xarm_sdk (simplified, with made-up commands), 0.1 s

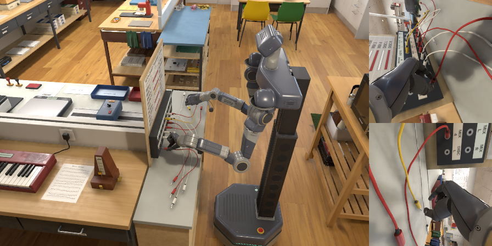R 485 -350 49, 38 -60 -70, 90 42 12, 13, tips 15 27 124, 15 66 126, 6 44 74, -10 40 66, -21 39 59. L 548 187 105, 68 3 -73, -5 100 0, 2, tips 12 -35 124, 16 -58 125, 6 -45 62, -10 -43 56, -22 -41 51. Base. Camera 316 1390 1222, 9 -79 -61, -99 -11 -1
right.set_servo_cartesian([484.7, -349.9, 48.8, 170.1, 44.3, 108.3])
right.set_gripper_position(116)
right.move_thumb(15.3, 27.0, 124.2)
right.move_index(15.0, 66.5, 125.5)
right.move_middle(5.9, 43.7, 74.1)
right.move_ring(-9.5, 40.0, 66.1)
right.move_little(-21.5, 38.9, 59.4)
left.set_servo_cartesian([548.2, 187.4, 104.7, -179.8, 43.3, -177.1])
left.set_gripper_position(18)
left.move_thumb(11.7, -34.6, 124.4)
left.move_index(16.0, -57.8, 125.1)
left.move_middle(6.2, -45.3, 62.4)
left.move_ring(-9.9, -42.9, 56.0)
left.move_little(-21.9, -41.4, 50.6)
base.move(0.0, 0.0, 0.0)

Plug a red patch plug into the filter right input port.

right.set_servo_cartesian([484.7, -349.9, 48.9, 170.1, 44.4, 108.3])
right.set_gripper_position(112)
right.move_thumb(15.2, 27.0, 124.2)
right.move_index(14.9, 66.4, 125.4)
right.move_middle(5.8, 43.9, 74.3)
right.move_ring(-9.6, 39.9, 66.1)
right.move_little(-21.3, 38.9, 59.1)
left.set_servo_cartesian([552.9, 187.4, 103.9, -179.8, 43.3, -177.1])
left.set_gripper_position(0)
left.move_thumb(13.2, -43.8, 121.2)
left.move_index(17.6, -49.3, 122.3)
left.move_middle(6.2, -45.4, 62.4)
left.move_ring(-10.1, -42.7, 55.9)
left.move_little(-21.5, -41.4, 50.5)
